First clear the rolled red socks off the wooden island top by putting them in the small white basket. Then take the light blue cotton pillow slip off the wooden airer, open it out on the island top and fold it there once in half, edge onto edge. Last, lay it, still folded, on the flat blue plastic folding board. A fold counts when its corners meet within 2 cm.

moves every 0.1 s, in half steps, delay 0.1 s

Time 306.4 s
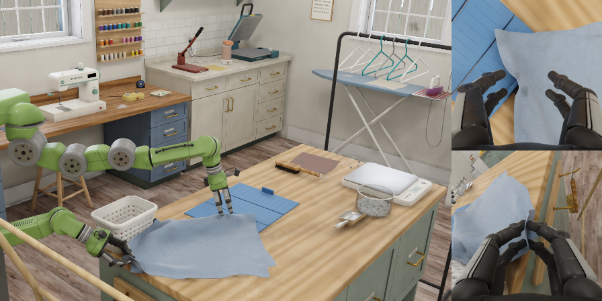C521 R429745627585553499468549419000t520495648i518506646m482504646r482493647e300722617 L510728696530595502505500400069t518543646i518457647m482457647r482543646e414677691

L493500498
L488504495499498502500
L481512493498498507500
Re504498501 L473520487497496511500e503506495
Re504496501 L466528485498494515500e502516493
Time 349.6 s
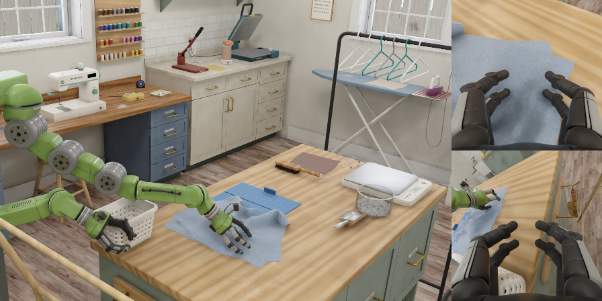C521 R429728627585553499468549419028t519478646i518522647m482522647r482478647e300705617 L528748664573568491489500401055t518535646i518464647m482464647r482536646e405695678

Lt500495500i500505500m500505500r500495500
Lt500495500i500505500m500505500r500495500
Lt500495500i500505500m500505500r500495500
Lt500495500i500505500m500505500r500495500
Lt500495500i500505500m500505500r500495500
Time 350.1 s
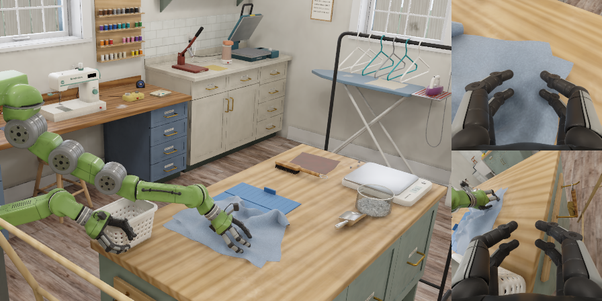C521 R429728627585553499468549419028t519478646i518522647m482522647r482478647e300705617 L528748664573568491489499401041t518528646i518471647m482471647r482530647e405695678

Lt500495500i500505500m500505500r500495500
Lt500495500i500505500m500505500r500495500
Lt500495500i500505500m500505500r500495500
Lt500495500i500505500m500505500r500495500
Lt500495500i500505500m500505500r500495500
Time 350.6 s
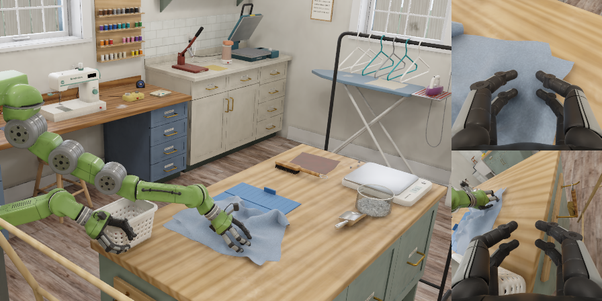C521 R429728627585553499468549419028t519478646i518522647m482522647r482478647e300705617 L528748664573568491489499401026t518520646i518478647m482478647r482524647e405695678

Lt500496500i500505500m500505500r500495500
Lt500496500i500505500m500505500r500495500
Lt500496500i500505500m500505500r500494500
Lt500496500i500505500m500505500r500494500
Lt500496500i500505500m500505500r500494500
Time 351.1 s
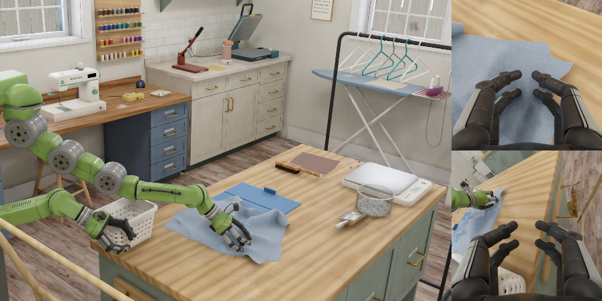C521 R429728627585553499468549419028t519478646i518522647m482522647r482478647e300705617 L528748664573568491489499401012t518514646i518485647m482484647r482519647e405695678

Lt500496500i500505500m500506500r500493499
Lt500496500i500505500m500506499r500493499
Lt500496500i500505500m500507499r500493499
Lt500496500i500505500m500507499r500493499
Lt500496500i500505500m500506500r500495500
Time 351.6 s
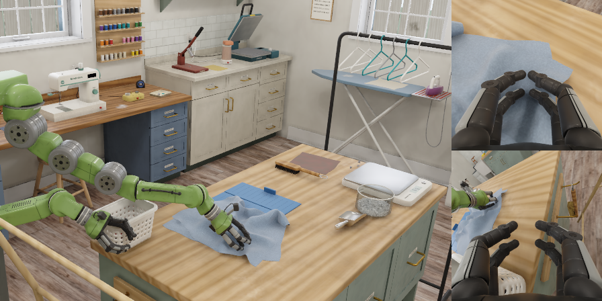C521 R429728627585553499468549419028t519478646i518522647m482522647r482478647e300705617 L528748664573568491489500401000t518508646i518492647m482492647r482510647e405695678

Lt500496500i500506500m500505500r500495500
Lt500495500i500506500m500506500r500495500
Lt500494500i500507499m500506500r500494500
Lt500494499m500505499r500494499
Lr500492499
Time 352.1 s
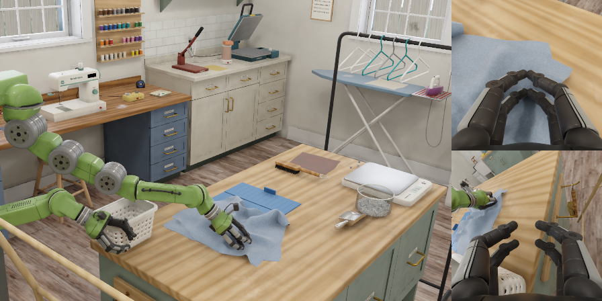C521 R429728627585553499468549419028t519478646i518522647m482522647r482478647e300705617 L528748664573568491489500401000t518505648i518493649m482496648r482507649e405695678

Lt500487494i500520491m500516492r500484492
Lt500476486i500535478m500532479r500468480
Lt500466476i500547461m500545463r500456464
Lt500464473i500549457m500547459r500454460
Lt500465474
Lr500454461
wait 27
L495498497
L496498493
L494498487502502499500
L492498481502504499500
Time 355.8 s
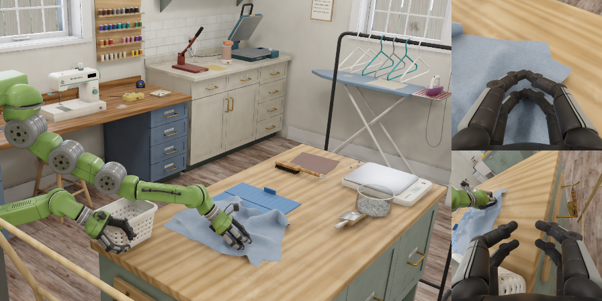C521 R429728627585553499468549419028t519478646i518522647m482522647r482478647e300705617 L528748663573568491488500401000t518503647i518494649m482497648r482506648e406695678

L491498478502506499500
L490498474502506499500
L492498473504506499500
L492496473504506499500
L493496475502506501500
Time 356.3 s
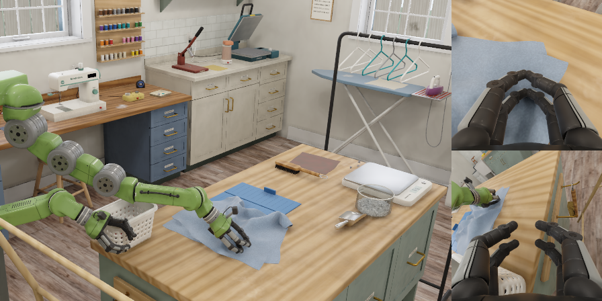C521 R429728627585553499468549419028t519478646i518522647m482522647r482478647e300705617 L527748657573568489483503401000t518503647i518494649m482497648r482506648e405696675

L492498479502506501500
L494498485
L493496492
L494496495
hold
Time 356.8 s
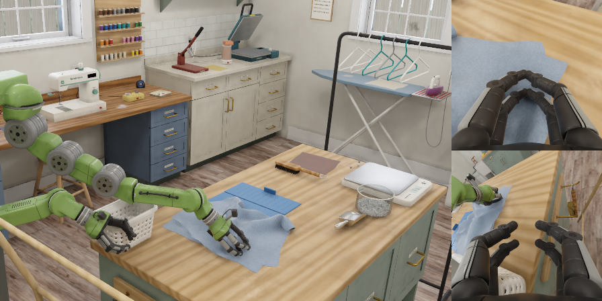C521 R429728627585553499468549419028t519478646i518522647m482522647r482478647e300705617 L526748653572568488481504402000t518503647i518494649m482497648r482506648e405695674

hold
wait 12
R496502499 L494498495499502498500
R495504497 L494498487
R492510494 L491498476499504498500
R491516490 L489498464499506498500
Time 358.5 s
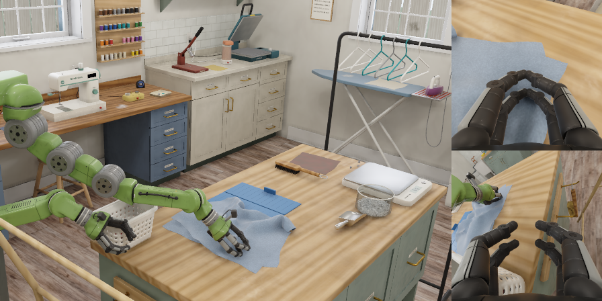C521 R429730626585553499468549419028t519478646i518522647m482522647r482478647e299706616 L526748651573568487479504402000t518503647i518494649m482497648r482506648e404696673

R488520489 L488498458499506498500
R488520489 L488498453499506498500
R488520489 L488498453499508498500
R488518489 L486496454499508498500
R491512492 L485498455499508498500
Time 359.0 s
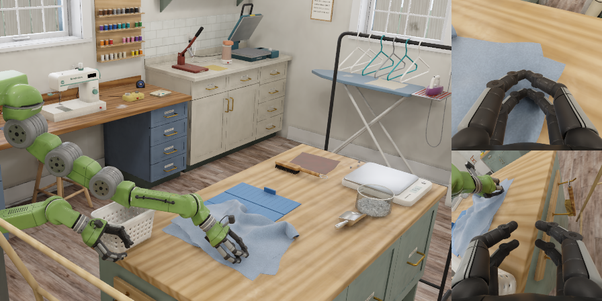C521 R426735624585553499468549419028t519478646i518522647m482522647r482478647e297708615 L523748639573566482473504404000t518503647i518494649m482497648r482506648e403696669

R494508495 L485498455500508500500
R495502497 L485498455500508500500
L485498456502508499500
L481498456502508501500
R498498501 L477498457501508504500
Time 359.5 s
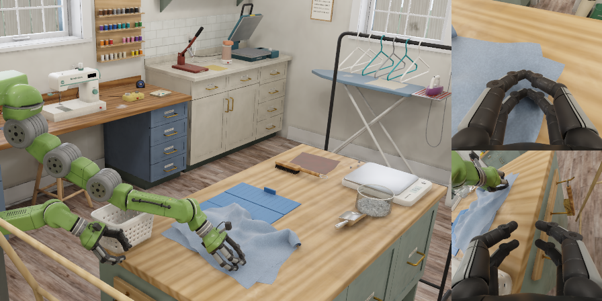C521 R426736623585553499468549419028t519478646i518522647m482522647r482478647e296709615 L520748627571567478466505406000t518503647i518494649m482497648r482506648e402696664

L472498462503506510500
L467498466504506513500
L462498470505506517500
L460498472508506521500
L458498479509506524500
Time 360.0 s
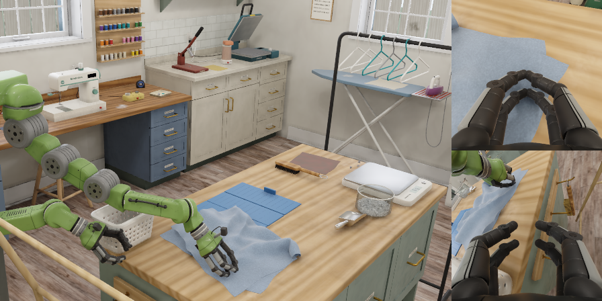C521 R426736623585553499468549419028t519478646i518522647m482522647r482478647e296709615 L512748619561576478461505408000t518503647i518494649m482497648r482506648e401694660

L456498486509504524500
L456498492509504524500
L459500495509502522500
L468500499505502517500
L477500500503502512500
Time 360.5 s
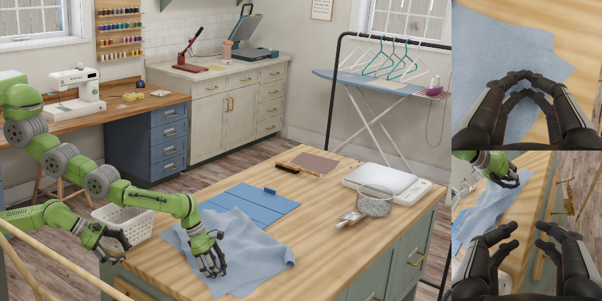C521 R426736623585553499468549419028t519478646i518522647m482522647r482478647e296709615 L502749616545587482457503410000t518503647i518494649m482497648r482505647e403688657

L486498502
hold
hold
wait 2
Le502498499
hold
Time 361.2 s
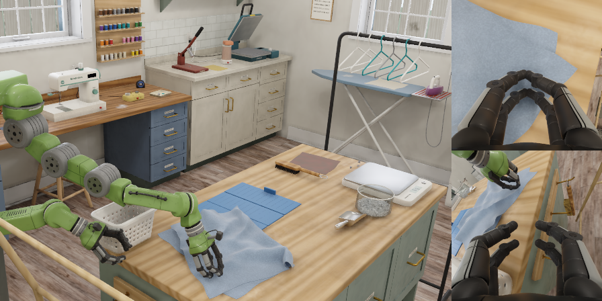C521 R426736623585553499468549419028t519478646i518522647m482522647r482478647e296709615 L501749617542589482456503410000t518503647i518494649m482497648r482506647e403688657

hold
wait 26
L493500504501498502500
L488500508502498506500
L480500516505498511500
L473500522506498515500
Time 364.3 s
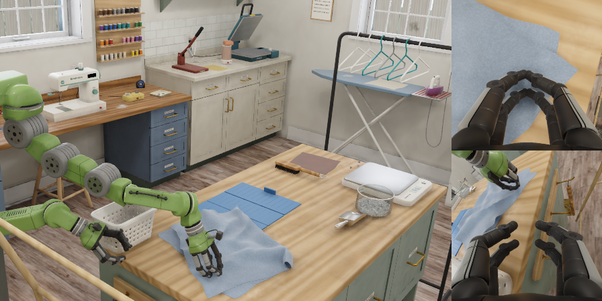C521 R426736623585553499468549419028t519478646i518522647m482522647r482478647e296709615 L500749618539591484457503410000t518503647i518494649m482497648r482506647e403687657

L467500529508498519500
L463500532508498521500
L464502534508496521500
L464502534508496521500
L466500535508496519500
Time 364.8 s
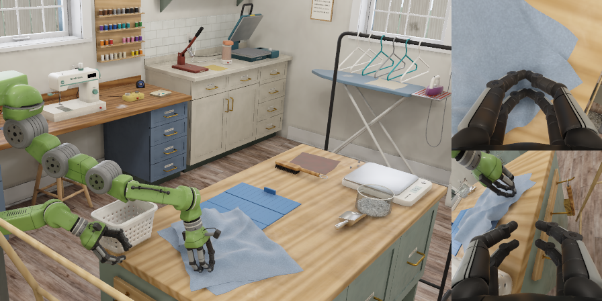C521 R426736623585553499468549419028t519478646i518522647m482522647r482478647e296709615 L492750626524597491459502409000t518503647i518494649m482497648r482506647e404684659

L467500537507496517500
L468500539504496513500
L470500540503496512500
L471500538503496510500
L476500532502496508500
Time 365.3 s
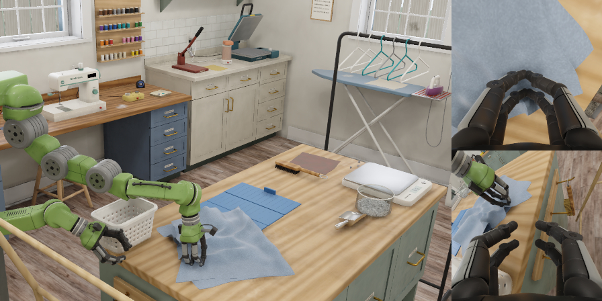C521 R426736623585553499468549419028t519478646i518522647m482522647r482478647e296709615 L484750636513599496463501407000t518503647i518494649m482497648r482506647e403687663

L481500522
L487498514503498503500
hold
Le502530501
hold
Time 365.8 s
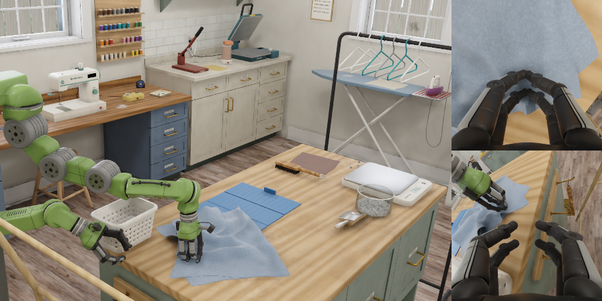C521 R426736623585553499468549419028t519478646i518522647m482522647r482478647e296709615 L482750639510599497464501407000t518503647i518494649m482497648r482506647e402688665

L496498501
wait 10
R498492499 L496494499
R498478499e502482501 L496478499e502482499
R498462501e502466501 L496462499e502464499
R496452501e502456501 L498450499e502452499
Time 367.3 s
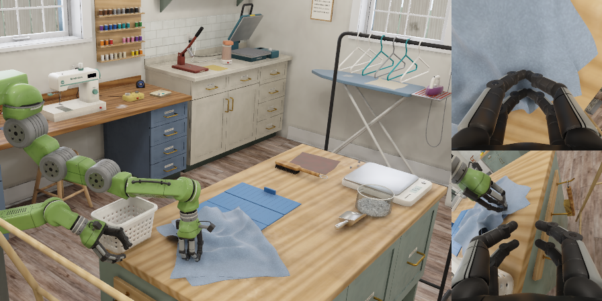C521 R426732623585553499468549419028t519478646i518522647m482522647r482478647e296705615 L482746639510599497464501407000t518503647i518494649m482497648r482506648e402684665

R496456501e502458501 L496456501e502456499
R496466499e502462499 L496464501e502462499
Lt500502499i500501498m500499499r500499499e502476499
Li500500498m500498499r500500499
Lt500503499m500498499r500500499
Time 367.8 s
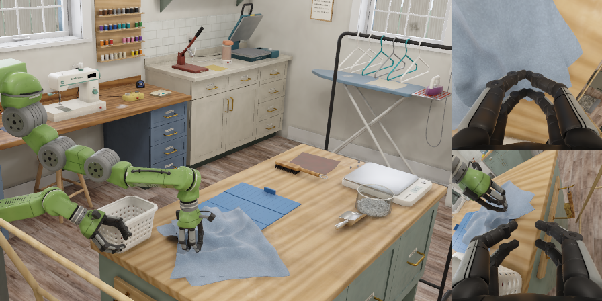C521 R426726623585553499468549419028t519478646i518522647m482522647r482478647e296698615 L482740640510599497464501407000t518506647i518493648m482494648r482507648e402677665

Lt500490494i500516491m500515491r500484491
Lt500491496i500514493m500513493r500487493
L496496499t500497499i500506498m500505498r500494498
R490500501 L492496494499500498500i500505498m500504498r500495498
R482506501 L488496489i500505498r500496498
R470514503 L481496478497502497500
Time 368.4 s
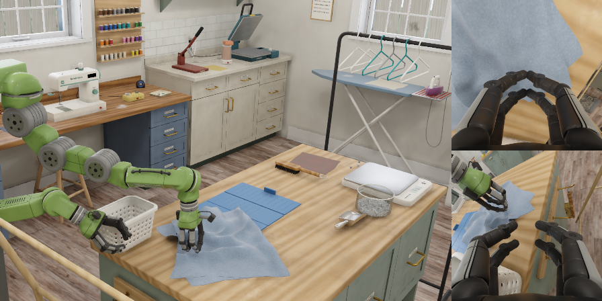C521 R425726623585553499468549419028t519478646i518522647m482522647r482478647e294699615 L482740639511599497464501407000t518506646i518493647m482494647r482506647e401678664

R459518502 L476496469496504495500
R451524502 L470496463496504493500t500498499i500505498m500504498
R447526503 L469496459496504493500t500498498
R447526503 L469498457496504493500
R447526503 L469500457496504493500
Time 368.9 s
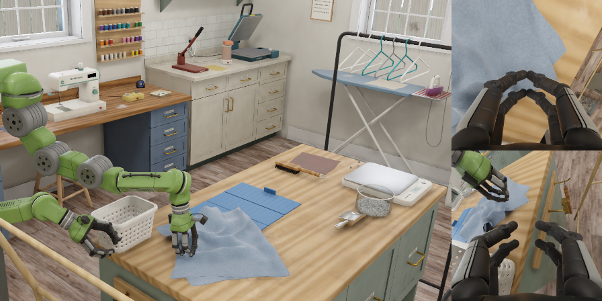C521 R414732624585553499468549419028t519478646i518522647m482522647r482478647e283702614 L476740630516599494461500408000t518506646i518494647m482494646r482506646e393684662

R447528503 L469502457496506495500i500504498r500496498
R447528503 L470504461496506495500
R451524502 L471506465499506496500
R457520502 L473508472499506498500i500504498
R470514503 L481506478499506498500
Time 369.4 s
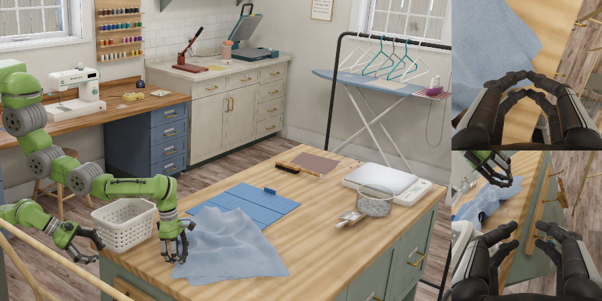C521 R401739625585553499468549419028t519478646i518522647m482522647r482478647e271704612 L469741620520598491457500410000t518506646i518494647m482494646r482507646e387689659

R480510502 L488504489
L493500496
hold
Lm500503498
Lt500498499
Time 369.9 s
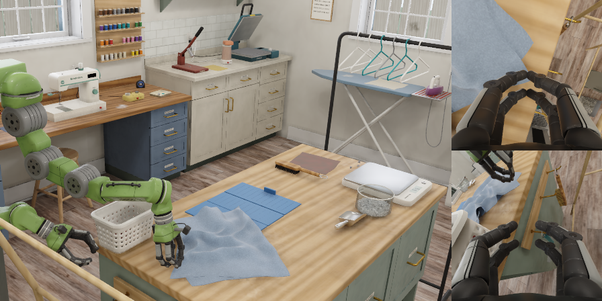C521 R398741625585553499468549419028t519478646i518522647m482522647r482478647e269704612 L467742618520597490455500411000t518506646i518494647m482493646r482506646e386690659

hold
hold
L498498501r500497498
L500500500
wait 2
Li500503498
hold
L499502496
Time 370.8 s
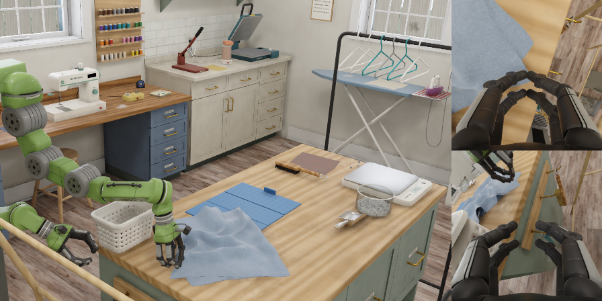C521 R398741625585553499468549419028t519478646i518522647m482522647r482478647e269704612 L467742618520597490455500411000t518507645i518494646m482494646r482507646e386690659

L503510491500502500500
L506518484
L508526479500502500500
L507526481
L503520491
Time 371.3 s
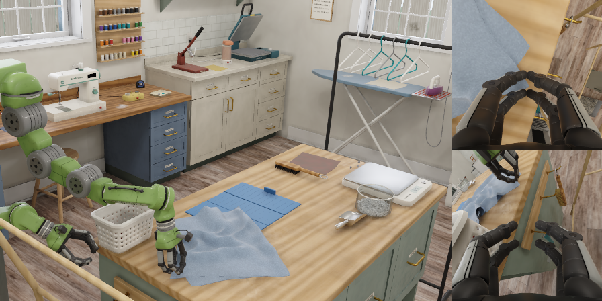C521 R398741625585553499468549419028t519478646i518522647m482522647r482478647e269704612 L469748614519598490454500411000t518506645i518493646m482494646r482507646e389689656

L499514498
L498510501
L496506501
hold
L498498501
